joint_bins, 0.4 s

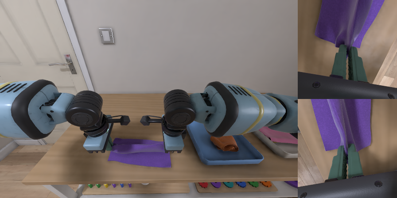R joints 132 27 -91 114 88 -88 -4, 473 -68 832, 14 2 -99, 99 2 14, 5. L joints 144 41 -106 120 93 -77 -11, 476 154 828, 14 -2 -99, -99 -2 -14, 6. Torso joints 266. Base. Head 0 32. Camera 246 0 1188, 85 0 -53, 0 -100 0

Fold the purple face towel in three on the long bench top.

135 126 130 112 133 127 114 0 132 126 133 114 133 122 115 17 129 128 128 128 128 128
